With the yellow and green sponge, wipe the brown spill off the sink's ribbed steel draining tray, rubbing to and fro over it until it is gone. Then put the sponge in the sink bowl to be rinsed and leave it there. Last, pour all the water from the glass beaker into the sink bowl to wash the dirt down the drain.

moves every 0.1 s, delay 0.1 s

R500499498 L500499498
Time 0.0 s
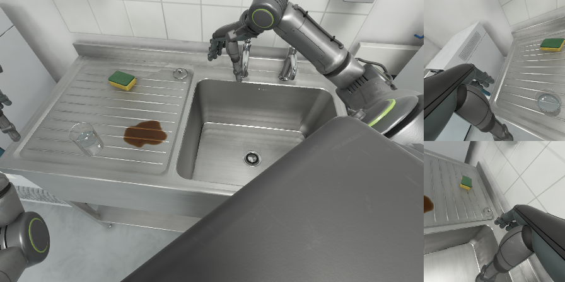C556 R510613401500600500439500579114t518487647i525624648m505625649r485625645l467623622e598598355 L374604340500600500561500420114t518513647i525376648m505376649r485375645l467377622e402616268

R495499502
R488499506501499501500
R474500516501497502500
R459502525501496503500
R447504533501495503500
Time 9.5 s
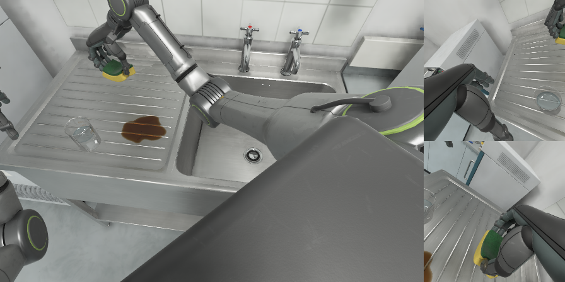C556 R418617404497600504403496525067t518511648i525596649m505596649r485592645l467592630e502608353 L374602340500600500561500420114t518513647i525376648m505376649r485375645l467377622e402616269

R501471499e499469500 L500471498e499471499
R500470499e498468501 L500470498e499470499
R500470499e498468501 L500470498e499470499
R500469498e498468501 L500469499e498469500
R500469498e498468501 L501469499e498470500
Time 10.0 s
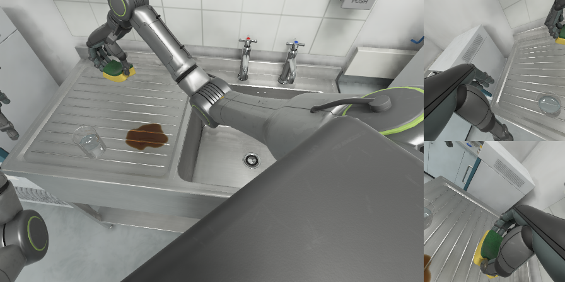C556 R418617404497600504403496525067t518511648i525596649m505596649r485592645l467592630e502608353 L374603340500600500561500420114t518513647i525376648m505376649r485375645l467377622e402616269

R501470498e498469501 L501471499e499471500
R501475499e499471500 L501475499e501474498
R501481499e499477499 L500482499e502479497
L500489499
hold
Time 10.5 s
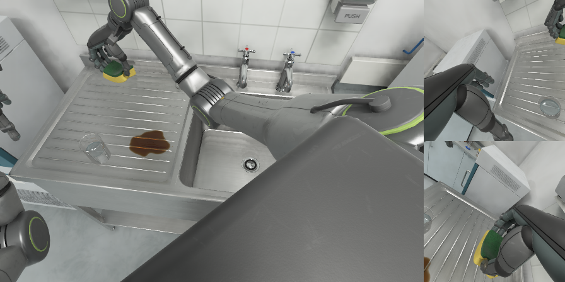C556 R418618404497600505403496525067t518511648i525596649m505596649r485592645l467592630e502607353 L374603340500600500561500420114t518513647i525376648m505376649r485375645l467377622e403616268

hold
hold
R502504492500499500500
R504510484 L501498498
R508523471500497500500
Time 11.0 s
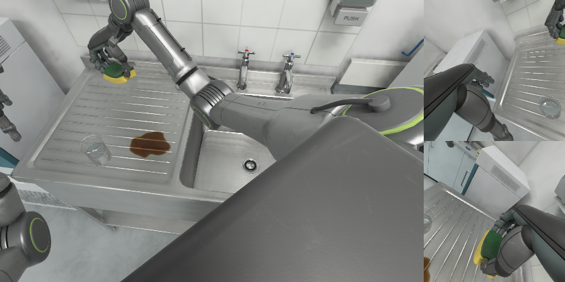C556 R419620404497600504403496525067t518511648i525596649m505596649r485592645l467592630e503608352 L374604340500600500561500420114t518513647i525376648m505376649r485375645l467377622e403616268

R511532460500496500500
R514541451500495500500
R516545448500495500500
R516547446500495500500
R516548445499495500500
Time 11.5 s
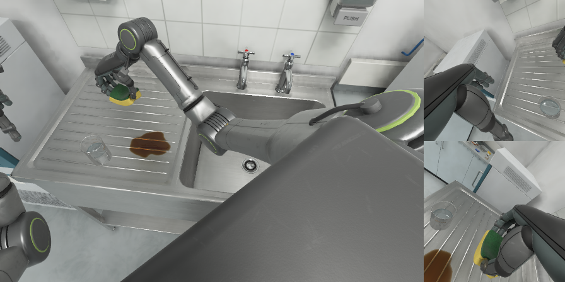C556 R423633388497600505402496520067t518511648i525596649m505596649r485592645l467592630e506622341 L374604340500600500561500420114t518513647i525376648m505376649r485375645l467377622e403616268

R516548445499495499500
R516548444499495499500
R516547445500495499500
R515547446500495500500
R512547452500496500500
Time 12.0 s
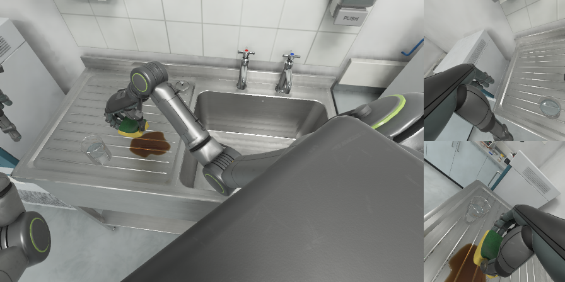C556 R429652368497600504401496513067t518511648i525596649m505596649r485592645l467592630e510639319 L374604340500600500561500420114t518513647i525376648m505376649r485375645l467377622e403616268

R508546460499496500500
R502542473
R498536484m500499500
R497527493
R498519496
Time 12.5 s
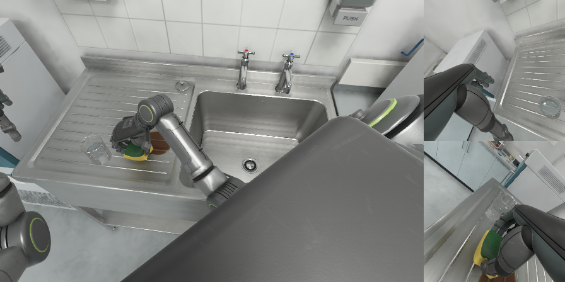C556 R430669356497600504401496510067t518511648i525596649m505596649r485592645l467592630e513646300 L374604340500600500561500420114t518513647i525376648m505376649r485375645l467377622e403616269

R500511498
hold
hold
hold
hold
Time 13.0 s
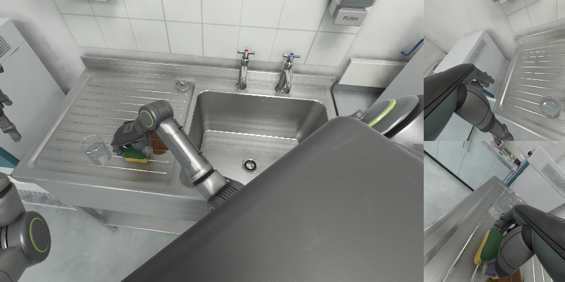C556 R430672355497600504401496509069t519510648i525596649m504596649r485592645l467592630e513647298 L374604340500600500561500420114t518513647i525376648m505376649r485375645l467377622e403616269

hold
R508500499
R516500498
R528500497
R537501496
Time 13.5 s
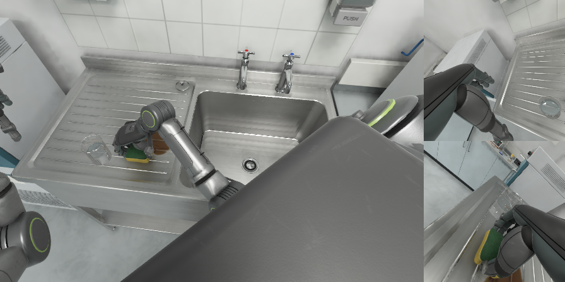C556 R432672355496600504401496509069t519510648i525597649m504597649r485592645l467592630e514647298 L374604340500600500561500420114t518513647i525376648m505376649r485375645l467377622e403616269

R543501495
R544500494
R540500495
R532500496
R515501500
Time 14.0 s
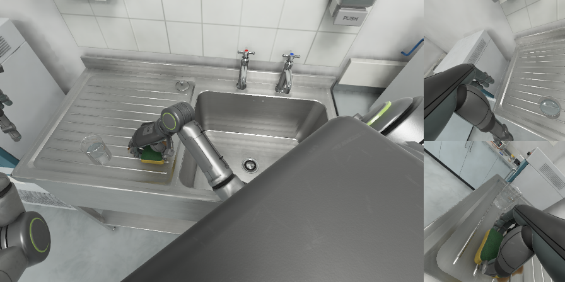C556 R446672354496600504401496509069t519510648i525597649m504597649r485592645l467592630e525651295 L374604340500600500561500420114t518513647i525376648m505376649r485375645l467377622e403616269

R497501504
R478500509
R465500513
R457499515
R454499515
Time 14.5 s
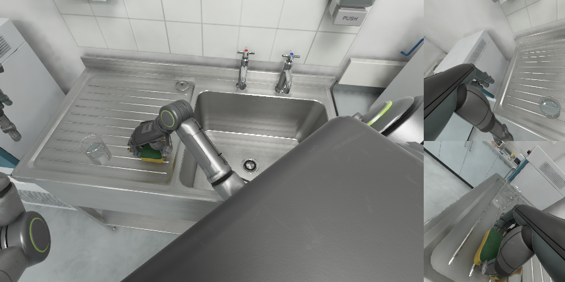C556 R444673356497600504401496509070t519509648i525597649m504596649r485592645l467592630e525650298 L374604340500600500561500420114t518513647i525376648m505376649r485375645l467377622e402616269

R459499513
R469499510
R488500506
R509500503
R529500501
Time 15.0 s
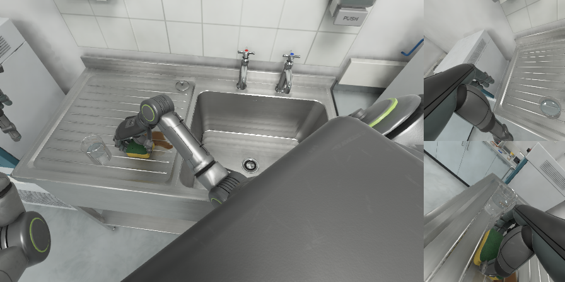C556 R430673361497600503400497509070t519509648i525597649m504596649r485592645l467592630e515646304 L374604340500600500561500420114t518513647i525376648m505376649r485375645l467377622e403616269

R545500500
R555500499
R558500499
R552501499 L501499499
R541501499
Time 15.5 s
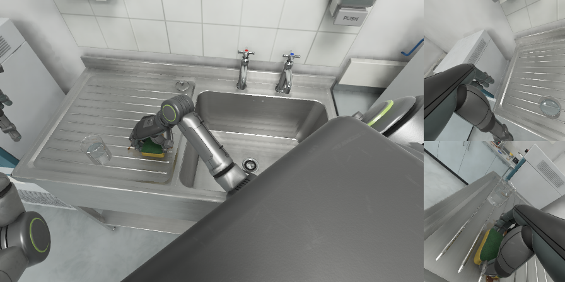C556 R446672361496600504401496510070t519509648i525597649m504597649r485592645l467592630e527649303 L374604340500600500561500420114t518513647i525376648m505376649r485375645l467377622e403616269

R518501501
R493501505
R466500510
R447500514
R435499517
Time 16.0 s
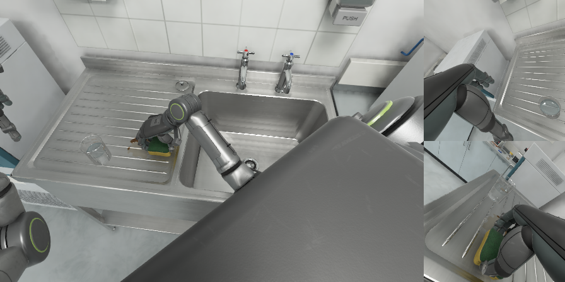C556 R449673363496600504401496510070t519509648i525597649m504596649r485592645l467592630e532650305 L374604340500600500561500420114t518513647i525376648m505376649r485375645l467377622e402616269

R433499517
R440499514
R453499511501500500500
R480499506
R508499503
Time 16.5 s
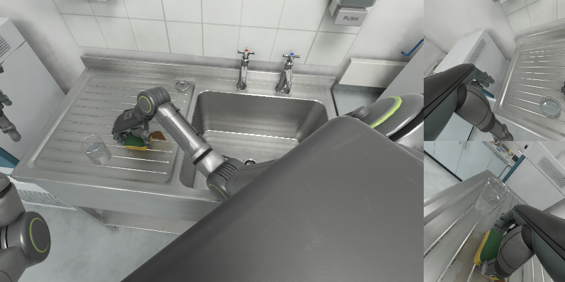C556 R427673369498600503400497509070t519509648i525597649m504596649r485592645l467592630e513642313 L374604340500600500561500420114t518513647i525376648m505376649r485375645l467377622e403616268

R537500500
R557500499
R569501497
R572501497
R566501496
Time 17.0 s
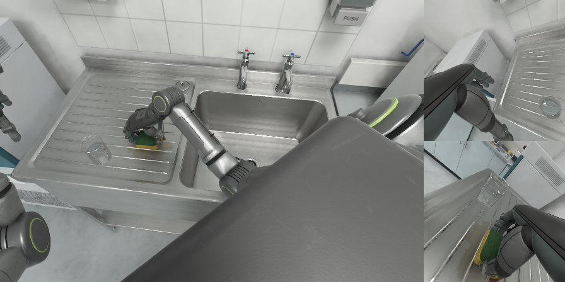C556 R440672369497600504401496510070t519509648i525597649m504597649r485592645l467592630e522645312 L374604340500600500561500420114t518513647i525376648m505376649r485375645l467377622e403616268

R552501497
R525501500
R497500505
R468500510
R448500515
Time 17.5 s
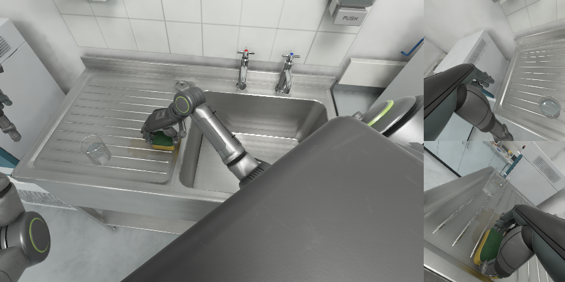C556 R453673369497600504401496510070t519509648i525597649m504597649r485592645l467592630e536648312 L374604340500600500561500420114t518513647i525376648m505376649r485375645l467377622e402616269

R436500517
R433499517
R440499515
R453499512
R479499507
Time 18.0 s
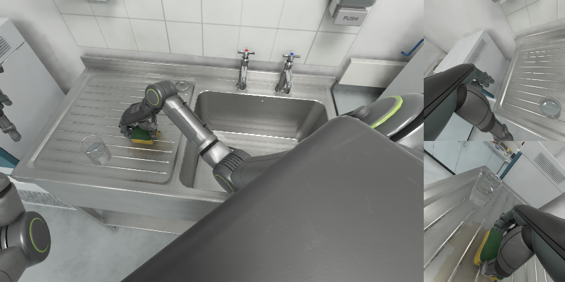C556 R430673376498600503400498509070t519509648i525596649m504596649r485592645l467592630e518641319 L374604340500600500561500420114t518513647i525376648m505376649r485375645l467377622e403616268

R506499504
R534499501
R553500500
R564501500
R567501500
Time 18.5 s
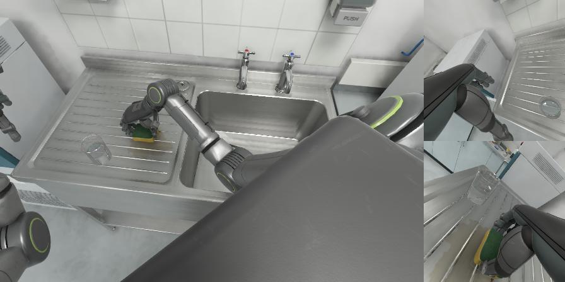C556 R435672378497600504401497510070t519509648i525597649m504597649r485592645l467592630e519641321 L374604340500600500561500420114t518513647i525376648m505376649r485375645l467377622e403616268

R561501499
R551501499
R534501498
hold
R509500498
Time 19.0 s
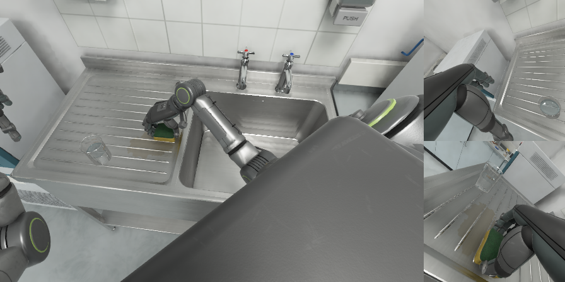C556 R454672378497600504401496510070t519509648i525597649m504597649r485592645l467592630e537645320 L374604340500600500561500420114t518513647i525376648m505376649r485375645l467377622e402616268

hold
hold
hold
R492500494
R479500490
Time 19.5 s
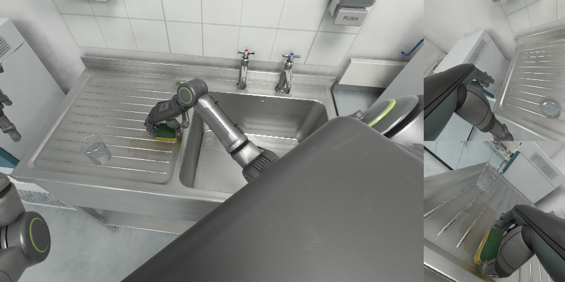C556 R455672378497600504401497510070t519509648i525597649m504597649r485592645l467592630e539645320 L374604340500600500561500420114t518513647i525376648m505376649r485375645l467377622e403616268

R462500483
R448500477
R439500473
R436500472
R443499475
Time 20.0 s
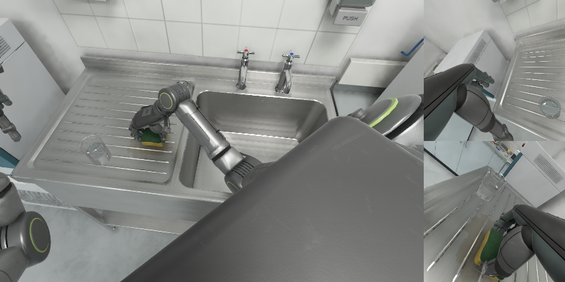C556 R439673372497600503401497510070t519509648i525596649m504596649r485592645l467592630e526645316 L374604340500600500561500420114t518513647i525376648m505376649r485375645l467377622e402616268

R455499479 L501499499
R479499485
R504499490
R528499494
R545500495
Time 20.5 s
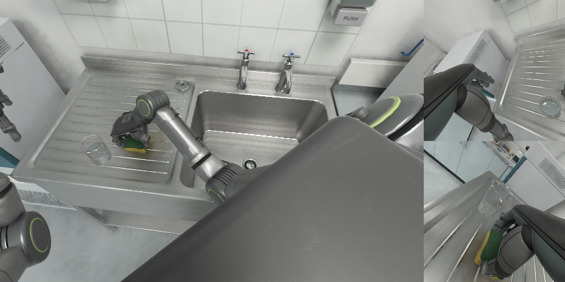C556 R427672365498600504400497510070t519509648i525596649m504596649r485592645l467592630e513643309 L374604340500600500561500420114t518513647i525376648m505376649r485375645l467377622e403616269

R556501496
R558501496
R553500497
R544501497 L500499499
R529501498
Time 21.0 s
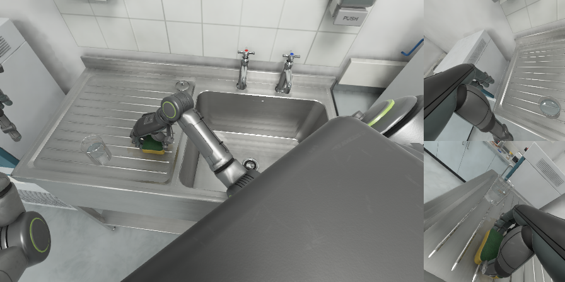C556 R446672364497600504401496510070t519509648i525596649m504597649r485592645l467592630e527648307 L374604340500600500561500420114t518513647i525376648m505376649r485375645l467377622e403616269

R517501498
hold
hold
hold
hold
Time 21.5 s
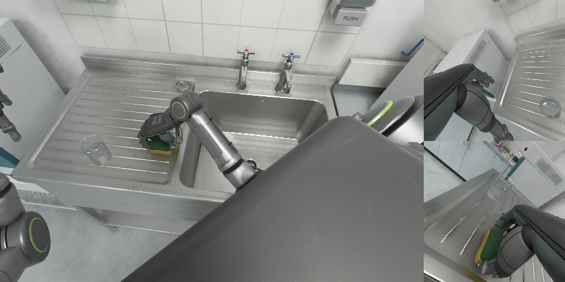C556 R451672364497600504401496510070t519509648i525597649m504597649r485592645l467592630e533650307 L374604340500600500561500420114t518513647i525376648m505376649r485375645l467377622e402616269

R503491499
R506481500
R517470503500499500500 L501499499
R531465507500498500500
R548471512500497500500
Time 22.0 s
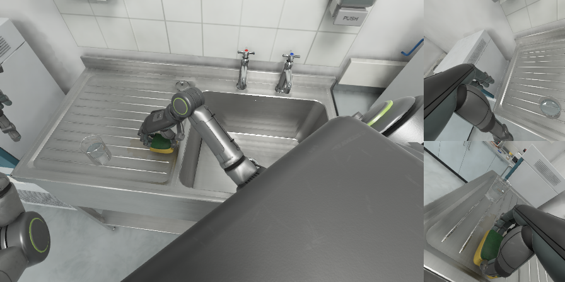C556 R454667364497600504400497509069t519510648i525596649m504597649r485592645l467592630e534649308 L374604340500600500561500420114t518513647i525376648m505376649r485375645l467377622e403616268

R562481515500496500500
R571490517499495500500
R575495518499495500500
R576497518499495500500
R576499518499495500500
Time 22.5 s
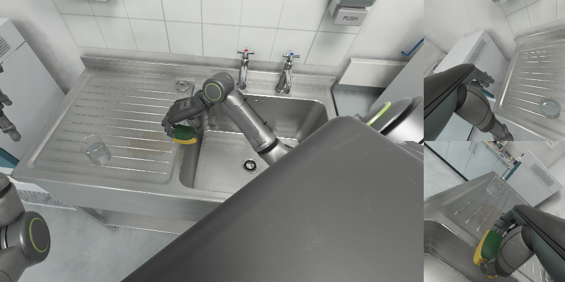C556 R474661369497600504400496504068t519510648i525596649m504596649r485592645l467592630e559645320 L374604340500600500561500420114t518513647i525376648m505376649r485375645l467377622e402616268

R575505517500495500500
R572514517500495500500
R563530515500496499500
R552545512500497499500
R536559508
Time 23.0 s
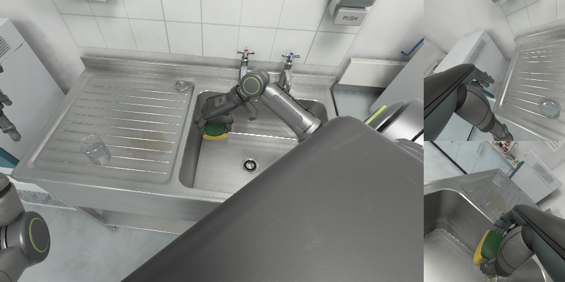C556 R504666377496600503400496497068t519510648i525596649m504596649r485592645l467592630e591633325 L374604340500600500561500420114t518513647i525376648m505376649r485375645l467377622e402616268

R522568504500499500500
R511573501
R505575499
R502576498
R501577498 L500499498
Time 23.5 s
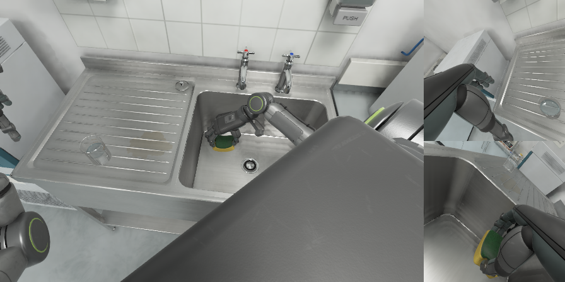C556 R511693379496600502400496496068t519510648i525596649m504596649r485592645l467592630e592637317 L374604340500600500561500420114t518513647i525376648m505376649r485375645l467377622e402616268

R500576498
R500576498
R500575498
R500573498
R500562498
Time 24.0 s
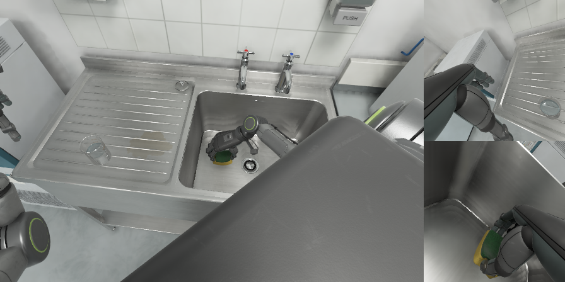C556 R512723379496600502400496496068t519510648i525596649m504596649r485592645l467592630e580643313 L374604340500600500561500420114t518513647i525376648m505376649r485375645l467377622e402616268

R500549498
R500535498
R500525498
R500515498
hold
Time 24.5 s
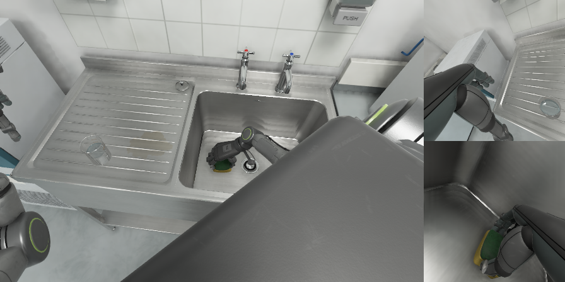C556 R512740379496600503400496496069t519510648i525596649m504596649r485592645l467592630e569645316 L374604340500600500561500420114t518513647i525376648m505376649r485375645l467377622e402616268

hold
hold
hold
hold
Rt499506500i500499500
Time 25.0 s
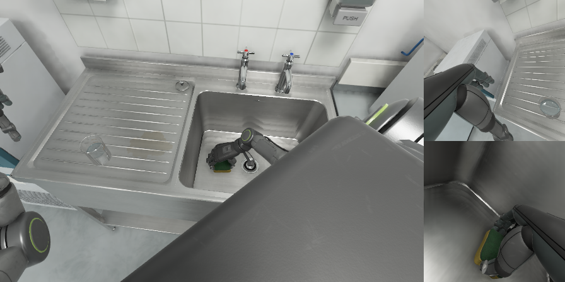C556 R512742379496600503400496496069t519510648i525596649m504597649r485592645l467592630e568645317 L374604340500600500561500420114t518513647i525376648m505376649r485375645l467377622e402616268

Rt499501501i500504501m500503501r500504500l500505500
Rt499492501i500513501m500513501r500516501l500515499
Rt499487500i500517500m500518500r500519500l500519497
Rt499489499i500515499m500516499r500519499l500518496
Rt500492499i500508499m500509499
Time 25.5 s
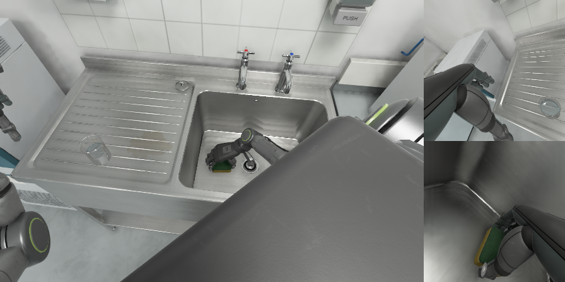C556 R512742379496600503400496496091t518500649i525609650m504609650r485607646l467607629e568645317 L374604340500600500561500420114t518513647i525376648m505376649r485375645l467377622e402616268

Rt500497499i500502499m500503499r500505499
Rt501500500
Rt500501500m500499500
hold
hold
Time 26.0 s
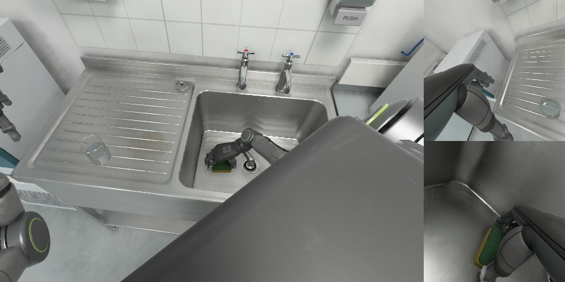C556 R512742379496600503400496496105t518494648i525617649m504617649r485618644l467617626e568645317 L374604340500600500561500420114t518513647i525376648m505376649r485375645l467377622e402616268

R500489499t500498500i500503500m500503500r500503500l500503499
R500478499t500495500i500502501m500506500r500505500l500504498
R500459499
R500444499i500503500
R500431499l500501499
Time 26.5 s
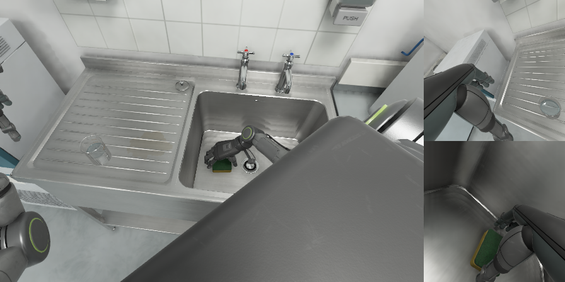C556 R512737378496600503400497496113t518490648i525619650m504622649r485622645l467620624e571645315 L374604340500600500561500420114t518513647i525376648m505376649r485375645l467377622e402616268

R500424499
R500421499498501501500
R500420499496502502500
R501420499494503502500
R500419499493504503500
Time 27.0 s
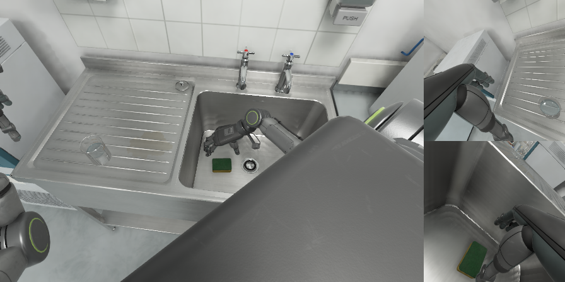C556 R512706379495600502400496497114t518489648i525622649m504622649r485622644l468617625e585642313 L374604340500600500561500420114t518513647i525376648m505376649r485375645l467377622e402616268

R500419500492504503500
R498420499491505503500
R491421499490506504500
R483423499487507504500
R470431498484509506500
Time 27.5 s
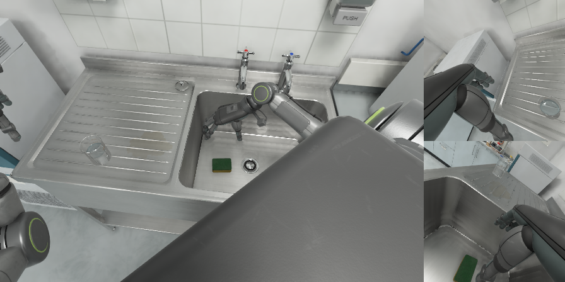C556 R511679379492599493400492503114t518489648i525622649m504622649r485622644l468617625e596632322 L374604340500600500561500420114t518513647i525376648m505376649r485375645l467377622e402616268

R458441498481511507500
R446456497479513508500
R438469496478514508500
R432483495478514509500
R430492494478514509500
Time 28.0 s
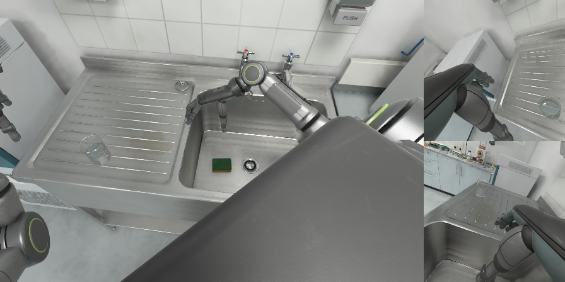C556 R492657377479593470404486523114t518489648i525622649m504622649r485622644l468617625e589629332 L374604340500600500561500420114t518513647i525376648m505376649r485375645l467377622e402616268

R428498494478514509500
R428500493479514509500
R427501493479514509500
R427502493479514509500
R427502493479514509500
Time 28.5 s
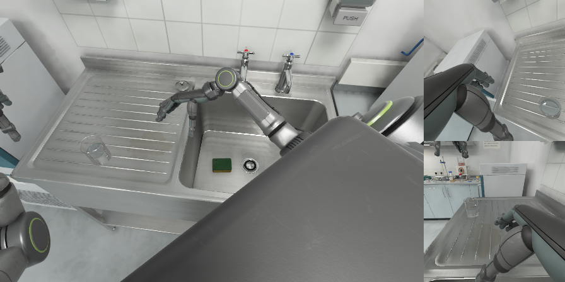C556 R464656375462578450412485544114t518489648i525622649m504622649r485622644l468617625e567637331 L374604340500600500561500420114t518513647i525376648m505376649r485375645l467377622e402616268

R427503493479514508500
R428503492479515508500
R428503492479515508500
R428503491479515508500
R430503491479514508500
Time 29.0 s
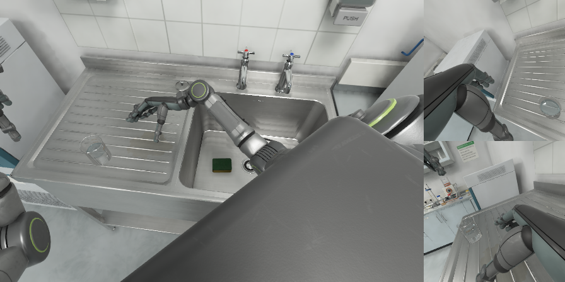C556 R436657372444556439423491563114t518489648i525622649m504622649r485622644l468617625e544642327 L374604340500600500561500420114t518513647i525376648m505376649r485375645l467377622e402616268

R440503492482512507500
R453502494487510506500
R471501496492507503500
hold
hold
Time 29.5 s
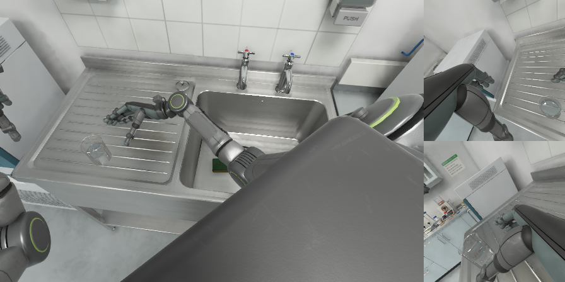C556 R416657370432538437432500573114t518489648i525622649m504622649r485622644l468617625e528642322 L374604340500600500561500420114t518513647i525376648m505376649r485375645l467377622e403616268

hold
hold
hold
R494501493t500504500i500497500m500497500r500496500l499498501
R487503487t500506500i500495500m500495500r500494500
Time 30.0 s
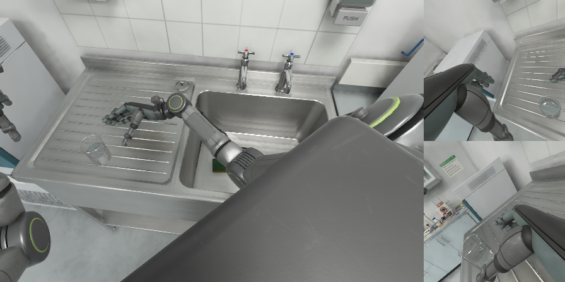C556 R415657370431538438433500574114t518490648i525622649m504622649r485622644l468617625e527643321 L374604340500600500561500420114t518513647i525376648m505376649r485375645l467377622e403616268

R478506478t500506500i500496500m500495500
R471508472t500504500i500496500m500495500r500496500
R467509469t500503500i500498500m500499500
R465509468t500509501i500495501m500498500
R469508471t500501500i500499500m500498500
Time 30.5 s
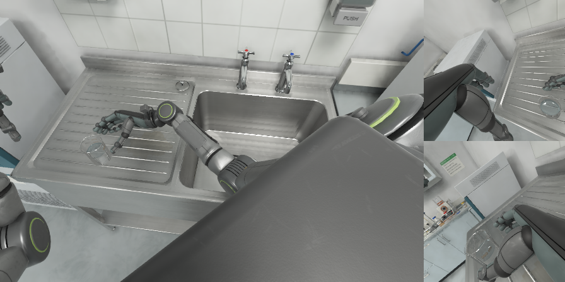C556 R406660362431537438433500574100t518498648i525615649m504616649r485615644l467613627e521643316 L374604340500600500561500420114t518513647i525376648m505376649r485375645l467377622e403616268

R474507475i500499500
R484504483
R491501490t500498500
hold
hold
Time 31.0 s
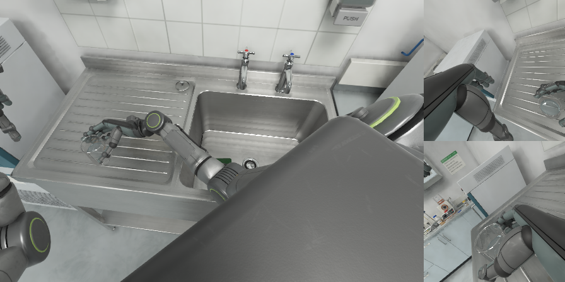C556 R397662355431538438433500574098t518498648i525613650m504614649r485615644l467613627e514644310 L374604340500600500561500420114t518513647i525376648m505376649r485375645l467377622e403616269

hold
Rt500502500m500498500r500498500l500497501
Rt500505500i500496500m500495500r500494500l500494502
Rt500508500i500493500m500492500r500491500l500492502
Rt500510500i500490500m500490500r500490500l499493500
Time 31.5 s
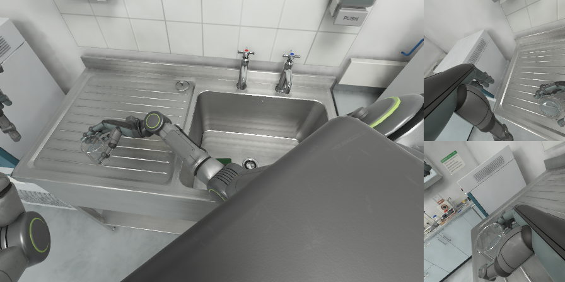C556 R397663355431538438433500574092t518501648i525611650m504611649r485611644l468605630e513644309 L374604340500600500561500420114t518513647i525376648m505376649r485375645l467377622e403616268

Rt500511500i500490500m500489500r500489500l499494499
Rt500511500i500490500m500489500r500489500l499494499
Rt500510500i500490500m500489500r500489500l500494499
Rt500510500i500489500m500498500r500489500
Rt500498500i500489500m500502500r500501500l500496500
